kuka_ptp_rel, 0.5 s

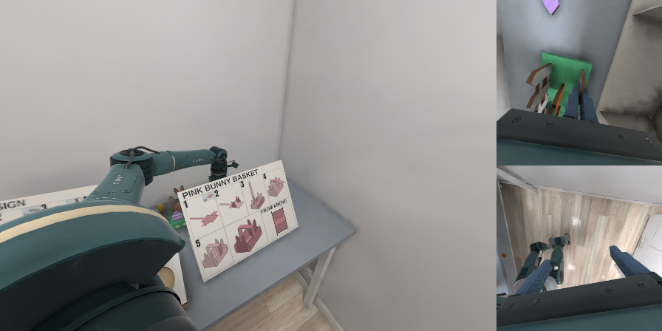R joints 26 127 -5 117 131 -95 19, 274 -395 418, 0 0 -100, 0 -100 0, 110. L joints 73 69 -89 67 -90 75 -23, 461 543 90, 0 0 -100, -35 -94 0, 6. Torso joints 438. Base. Head 41 30. Camera 97 60 592, 65 57 -50, 66 -75 0

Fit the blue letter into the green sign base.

R: PTP_REL {A1 -0.09, A2 0.03, A3 0.11, A4 -0.04, A5 0.04, A6 -0.02, A7 0.02}
L: PTP_REL {A1 -0.29, A2 -0.29, A3 0.06, A4 -0.61, A5 0.08, A6 -0.23, A7 -0.33}
L: GRIP(0.0)
